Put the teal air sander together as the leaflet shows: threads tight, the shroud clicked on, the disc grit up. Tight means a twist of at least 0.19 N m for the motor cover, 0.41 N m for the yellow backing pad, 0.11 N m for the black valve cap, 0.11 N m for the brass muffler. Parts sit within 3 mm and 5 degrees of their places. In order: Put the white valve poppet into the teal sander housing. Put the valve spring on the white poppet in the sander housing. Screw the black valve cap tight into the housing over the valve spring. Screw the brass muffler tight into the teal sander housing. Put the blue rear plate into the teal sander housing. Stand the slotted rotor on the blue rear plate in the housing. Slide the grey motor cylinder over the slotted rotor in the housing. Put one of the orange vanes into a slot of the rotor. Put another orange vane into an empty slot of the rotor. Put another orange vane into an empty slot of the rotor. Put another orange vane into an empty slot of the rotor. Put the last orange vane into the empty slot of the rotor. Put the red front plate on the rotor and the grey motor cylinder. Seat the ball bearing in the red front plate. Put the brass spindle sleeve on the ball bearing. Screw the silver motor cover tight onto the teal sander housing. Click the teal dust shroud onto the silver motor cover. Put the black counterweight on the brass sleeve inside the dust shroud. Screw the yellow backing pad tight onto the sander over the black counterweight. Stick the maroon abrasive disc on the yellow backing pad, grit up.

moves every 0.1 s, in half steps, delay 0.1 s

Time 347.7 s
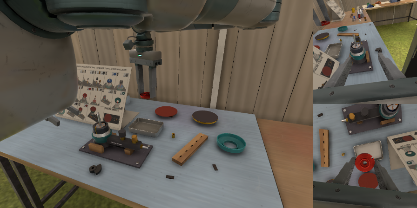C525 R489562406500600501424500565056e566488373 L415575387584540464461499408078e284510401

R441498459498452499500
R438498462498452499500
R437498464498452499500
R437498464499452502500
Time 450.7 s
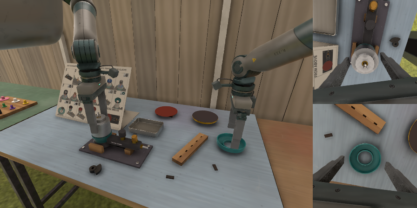C525 R571595378500600500530500595120e589480309 L445582384500600499499499400090e419464447

L498500499500414500500
L496498499500414500500
L496498499500412500500
L496498499500412500500
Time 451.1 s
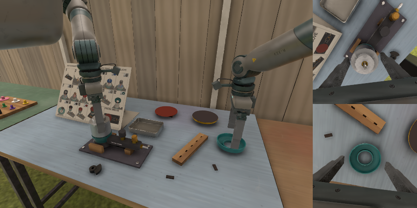C525 R571595378500600500530500595120e589480309 L445582384500600499544499410090e411472449

L496500499500412500500
L498500499501412498500
L498500499501412498500
L498500499501412498500
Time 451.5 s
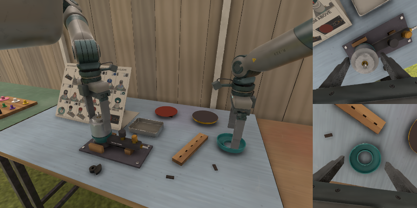C525 R571595378500600500530500595120e589480309 L445582384500600499580499440090e404480449

L496500499500412500500
L496500499500412500500
L498498499500414500500
L498498499502414501500
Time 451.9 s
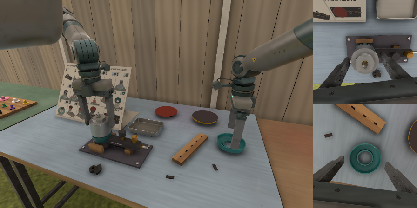C525 R571595378500600500530500595120e589480309 L445582384501600499598499482090e397489449

L498498499500412500500
L498500499500412500500
L498500499500412500500
L496500499500418500500
